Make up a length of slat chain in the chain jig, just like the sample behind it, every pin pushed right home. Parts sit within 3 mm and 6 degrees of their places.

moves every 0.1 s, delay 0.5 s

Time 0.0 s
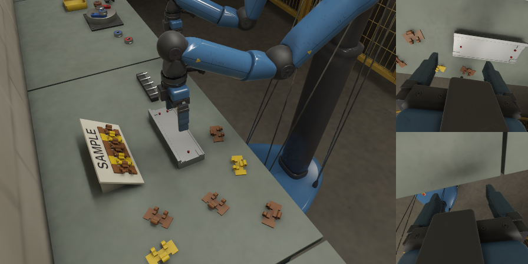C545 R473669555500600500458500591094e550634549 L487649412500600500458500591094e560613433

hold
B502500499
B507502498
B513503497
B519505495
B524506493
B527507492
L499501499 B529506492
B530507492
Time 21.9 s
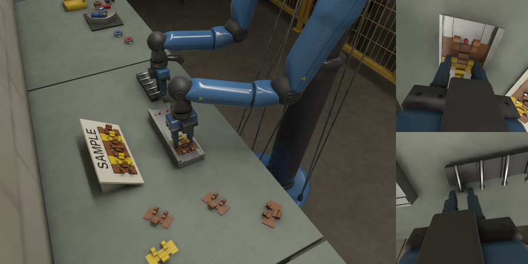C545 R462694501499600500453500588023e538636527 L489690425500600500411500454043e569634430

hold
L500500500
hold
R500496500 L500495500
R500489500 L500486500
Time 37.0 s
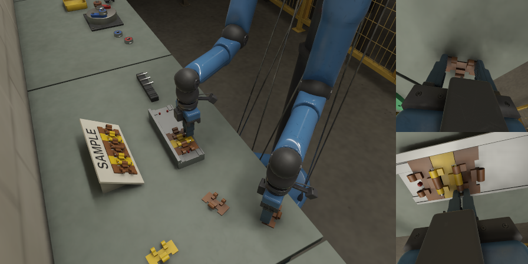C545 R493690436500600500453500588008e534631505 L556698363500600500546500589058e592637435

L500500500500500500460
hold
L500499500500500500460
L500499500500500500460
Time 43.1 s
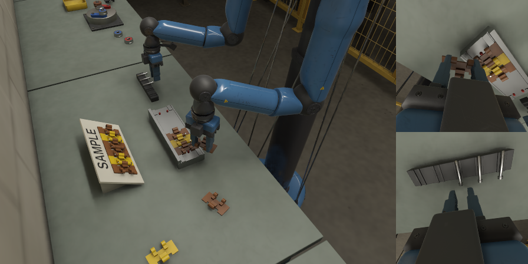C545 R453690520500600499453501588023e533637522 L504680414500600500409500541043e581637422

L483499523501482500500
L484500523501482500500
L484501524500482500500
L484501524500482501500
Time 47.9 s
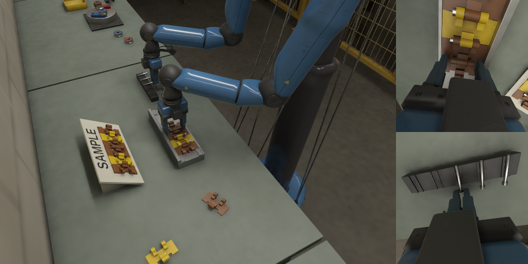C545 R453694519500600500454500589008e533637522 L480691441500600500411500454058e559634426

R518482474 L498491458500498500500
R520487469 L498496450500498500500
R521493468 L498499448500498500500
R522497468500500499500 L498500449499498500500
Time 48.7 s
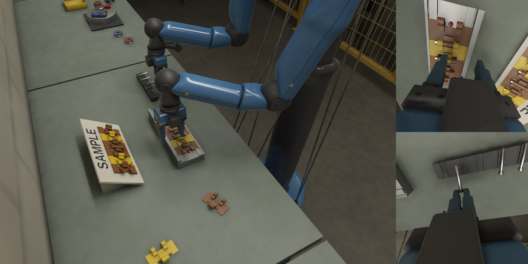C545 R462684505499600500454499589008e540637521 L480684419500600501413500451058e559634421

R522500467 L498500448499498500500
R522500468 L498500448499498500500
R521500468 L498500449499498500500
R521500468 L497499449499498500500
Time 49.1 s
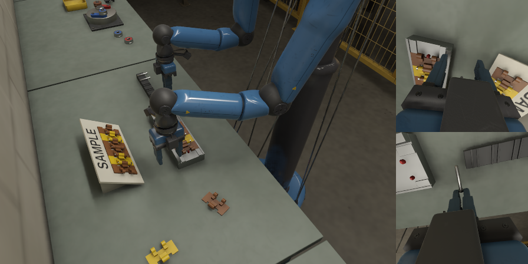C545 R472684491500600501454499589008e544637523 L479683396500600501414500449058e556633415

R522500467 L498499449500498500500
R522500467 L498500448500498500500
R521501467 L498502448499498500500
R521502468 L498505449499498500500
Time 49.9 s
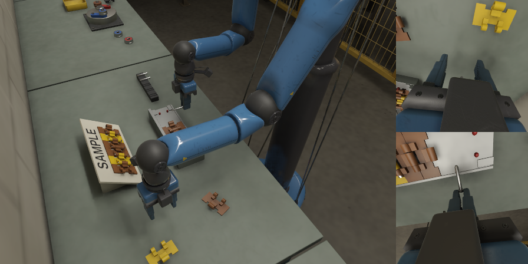C545 R492684462500600501454499589008e542637523 L478684350500600501417500444058e544624395

R501511499 L499504500
R500505502
R500501501 L500500501
hold
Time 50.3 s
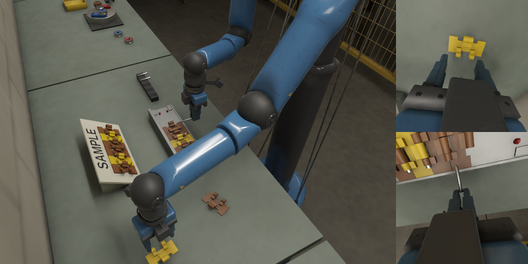C545 R500687450500600501454499589008e540637519 L478690334501600500419501441058e538616384

hold
hold
R497499499 L501508499
R494499498 L501516499501500501500
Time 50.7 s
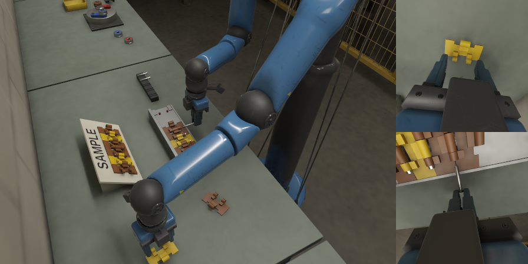C545 R500690450500600500454500589008e540637519 L478691334500600500419500441058e537616384

R492499497 L500515499
R491500496500500501500 L500510499500500500500
R488500494 L500505500
R485499492
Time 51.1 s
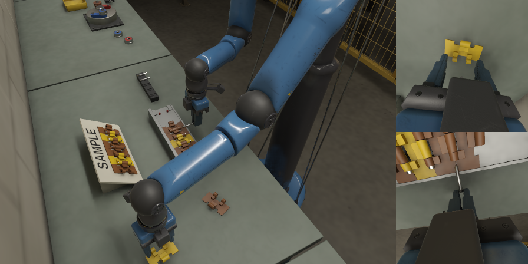C545 R500690450500600500454500589008e540637519 L478693333500600500419500441058e537615384

R484499492
R485500492
R488500494 L500500500
R493499497
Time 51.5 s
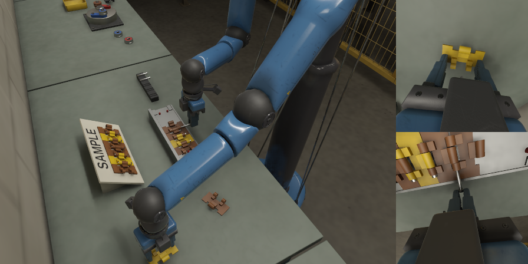C545 R496690448499600500454500589008e538637516 L478698333500600501419500441058e536613382

hold
hold
R500500500
hold
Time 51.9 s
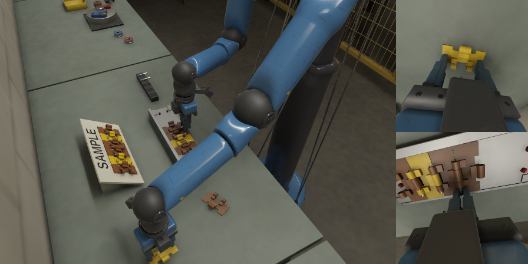C545 R489690444500600500454500589008e534636511 L478698333500600500419500441058e536613382

hold
hold
R500500500500500500515 L500500500500500500460
L500500500500500500460
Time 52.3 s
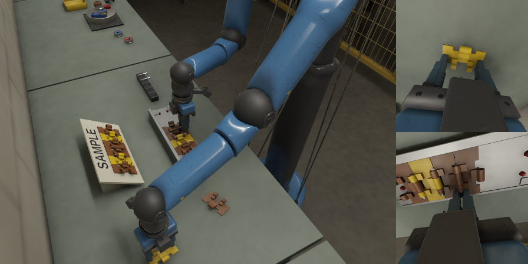C545 R489690444500600500454500589008e534636510 L478698333500600500419500441058e536613382

L500499500500500500460
hold
L500500500500500500460
R500499500 L500500500500500500460
R500498500 L500499500500500500490
R501492501 L500491500500500500490
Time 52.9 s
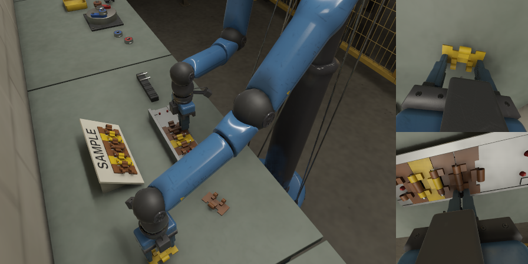C545 R489690444500600500454500589008e534636510 L478698333500600500419500441058e535613382

R501485504 L500483501500501500490
R495485515 L501480507500508500500
R488489528 L501480513500515500500
R485494535 L500483518500518500500
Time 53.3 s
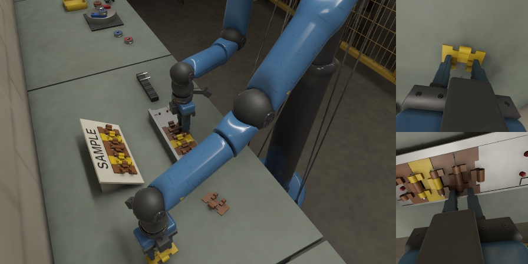C545 R489690444500600500454500589023e534636510 L478698333500600500419500441043e535613382

R484497536 L499485520500518500500
R483499536500500500500 L500487521500519500500
R483500535 L500490521500519500500
R484500535 L500493522501518499500
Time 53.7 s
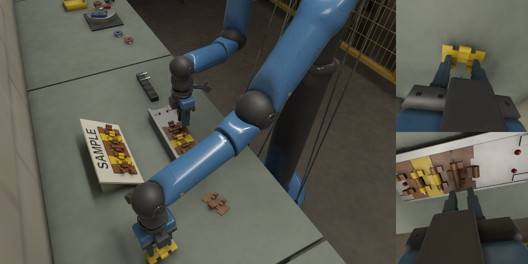C545 R487684449500600500454500589023e535636513 L478691335500600500415500448043e539618386

R483499535 L500494523501518499500
R483500535 L500496524500518500500
R484500535 L500498525500518500500
R483500536 L500498525500518500500
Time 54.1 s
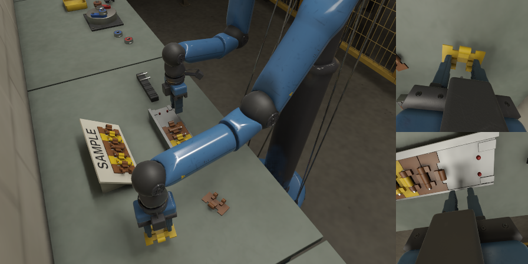C545 R479683465500600499454501589023e538637519 L478684344499600500403499474043e542622392

R483500536 L500499524500518500500
R483500535 L500500524500519500500
R483500534 L500500524501519500500
R483500535 L500500524501518500500
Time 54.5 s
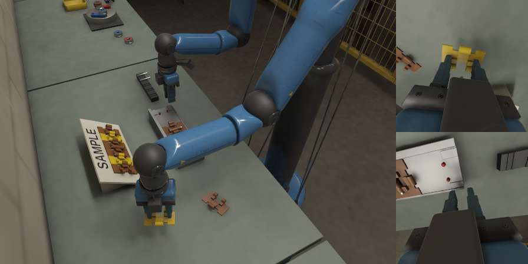C545 R471683482500600499454501589023e540637521 L477682355500600500400500506043e545626398

R483500536 L500500525500518500500
R483500535 L500499524500518500500
R483501535 L500500524500518500500
R484503535 L500500524500518500500
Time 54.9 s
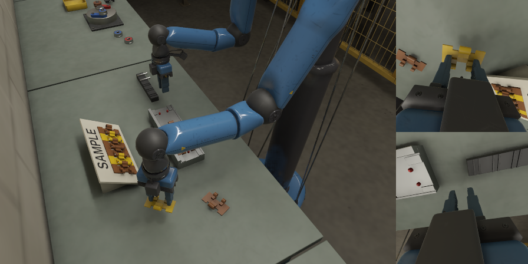C545 R464683496500600499454501589023e539637521 L477682365500600500405500531043e548628404

R484506534 L500500525500518500500
R485511530 L500500525501518500500
R488514525 L499499524501519500500
R493512514 L500499524500518500500
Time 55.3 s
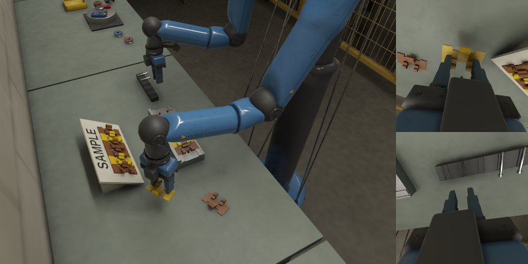C545 R456683511500600499454501589023e534637521 L477682376500600500417500556043e550630408

R498507504 L500500524500518500500
L500500524500518500500
L500499524500518500500
L501499524500518500500
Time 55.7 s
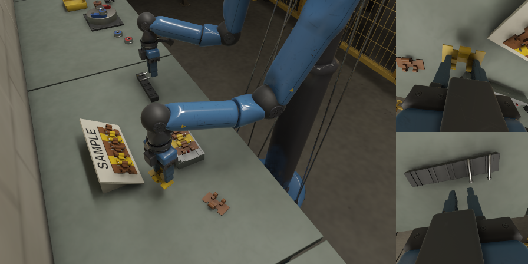C545 R449687525500600499454500589023e528636523 L477682387500600500436500577043e552631412

R500500500 L500500525501519500500
L500500525501519500500
L500500524500518500500
L500500524500518500500
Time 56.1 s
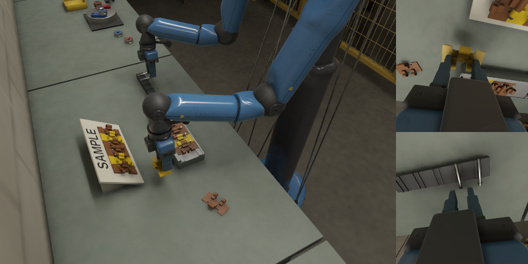C545 R448690528500600500454500589023e528636523 L476682398500600500461500592043e554632416

L500499524500518500500
L500499524500518500500
L500500524501518500500
L500500525501518500500
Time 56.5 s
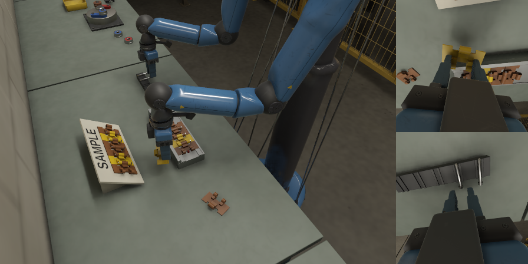C545 R448690528500600500454500589023e528636523 L476682409500600500489500599043e555633419

L499499525500519500500
L499499524500519501500
L500499524500518500500
L501500524500518500500
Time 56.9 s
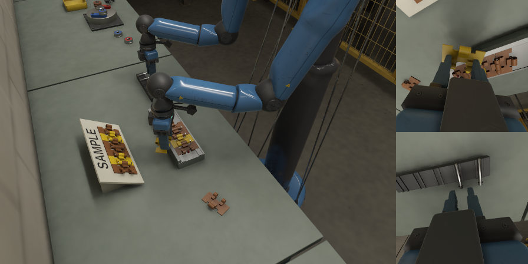C545 R448690528500600500454500589023e528636523 L476682419500600500517500599043e555633422

L500500524501518500500
L500500524501518500500
L500500524500518500500
L500501524500518500500
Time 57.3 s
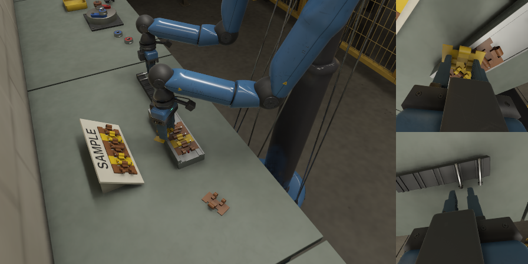C545 R448690528500600500454500589023e528636523 L475682432500600500547500588043e554633424

R500500500 L500502524500518500500
L500504524500518500500
L500507522501517500500
L500510513501511500500
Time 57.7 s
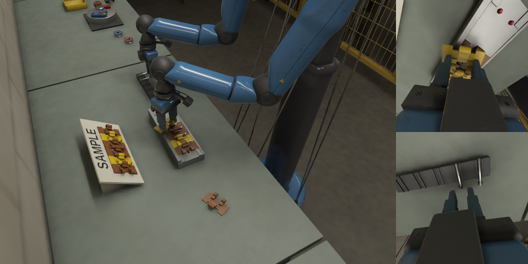C545 R448690528500600500454500589023e528636523 L475682441500600500568500574043e553632428

L500510504
L500506500
hold
hold
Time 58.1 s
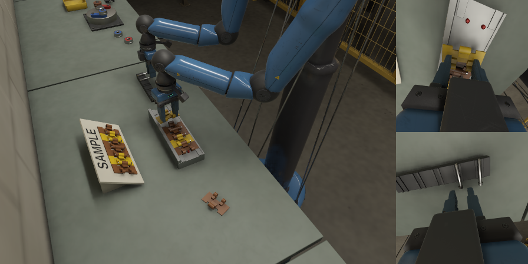C545 R448690528500600500454500589023e528636523 L475683452500600500585500552043e551631431

hold
hold
hold
hold
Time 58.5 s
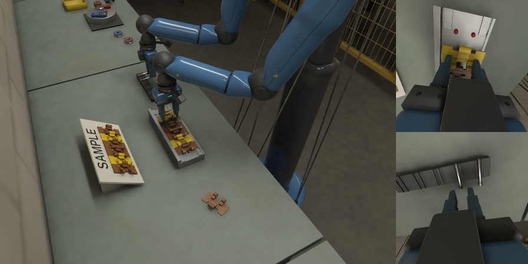C545 R448690528500600500454500589023e528636523 L475687454500600500589499546043e551631431

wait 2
R501505501500499500500 L499501497499500500500
R501510501 L498503495
R501509500 L499505494499500501500
R500506500 L502506493
L503506493
L503505495500500500500
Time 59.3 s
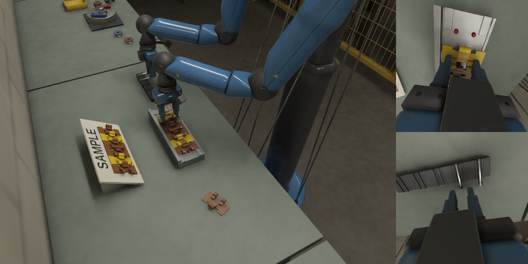C545 R448690528500600500454500589023e528636523 L475687454500600500588500547043e551631431

L501502497
hold
L500500500
hold
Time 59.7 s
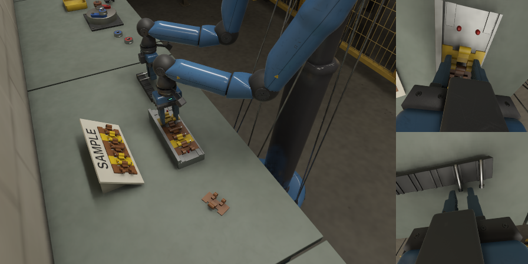C545 R448694528500600500453500588023e528636523 L475689451500600499588501547043e553632430

R500500500500500500476 L500500500500500500515
hold
hold
hold
hold
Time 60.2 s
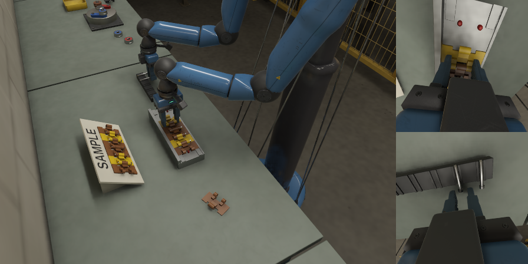C545 R448694528500600500453500588023e528636523 L476690450500600499589500547043e553632430

hold
R501498500 L500498500
R501493500 L500491500
R501487498 L501484498500499500500
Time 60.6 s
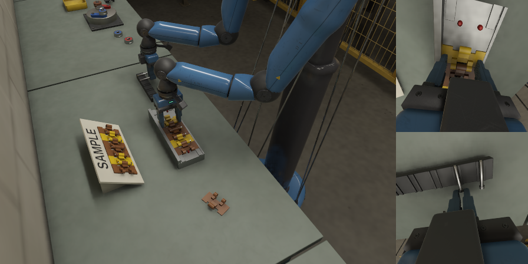C545 R448694528500600500453500588008e528636523 L476690450500600499588500547058e553632430

R507482488 L506484490500492500500
R515480478 L511489480500485500500
R521484471 L514494475500483500500
R522490468 L515497474500483500500
R522495468 L514499474500482500500
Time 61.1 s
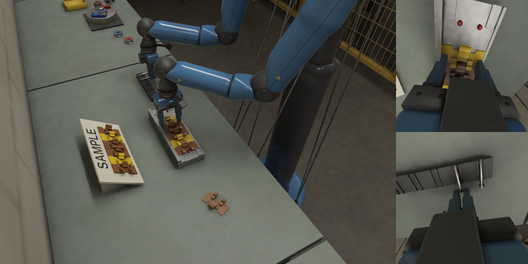C545 R448692528500600500453500588008e528636523 L476688450500600499588500547058e553632430

R522498468 L514499474500482500500
R521500468 L513500475500482500500
R521500468 L513500475500482500500
R522500468 L514500474499483499500
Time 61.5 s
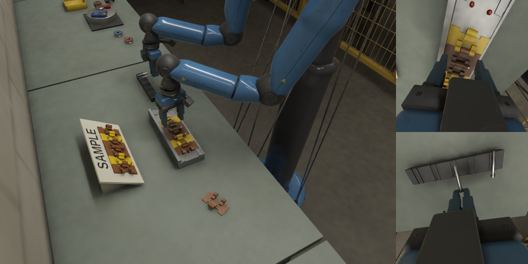C545 R455685518499600500453499588008e536637521 L480683441500600499576500565058e559634426

R522500467 L514500474499483499500
R522500467 L514500474500482500500
R521500467 L514500475500482500500
R522500468 L514500475500483500500
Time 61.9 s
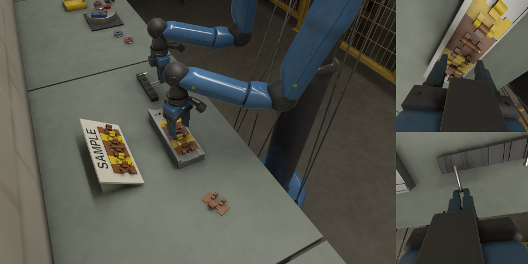C545 R465684504499600501453499588008e543637522 L487683430500600500555500583058e567636423

R522500468 L514500475500483500500
R522500468 L514500475500482500500
R521500467 L514500474499482500500
R521501467 L513500474499483500500
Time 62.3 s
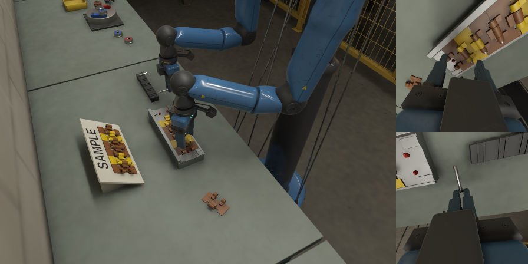C545 R476684487499600501453499588008e546637524 L494683417500600500527500596058e573637421

R521502467 L513500474500483500500
R520505469 L514500474500482500500
R517508474 L514500475500482500500
R509511485 L514500475499483500500
